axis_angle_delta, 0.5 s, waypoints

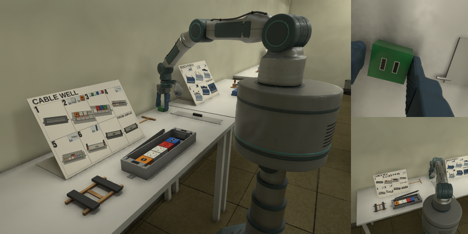R 748 -83 26, -1 1 -100, -100 -9 1, 58. Base. Camera -299 871 469, 67 -66 -34, -70 -71 0

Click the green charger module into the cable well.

position: 0.0 0.0 0.1; rotation: 0.20 -0.68 0.70 0.2; gripper: 3.6
base: 0.0 0.0 0.0
